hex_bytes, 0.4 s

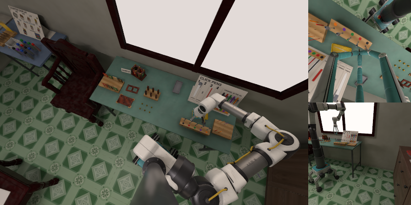R 315 1045 274, 0 100 0, -93 0 37, 1, tips 0 -8 199, 6 3 199, -5 4 199. Base. Head 39 69. Camera 2039, 0 93 36, 100 0 0

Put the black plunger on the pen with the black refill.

81F965883800800800FFF800800800800800800800800800800800800800800
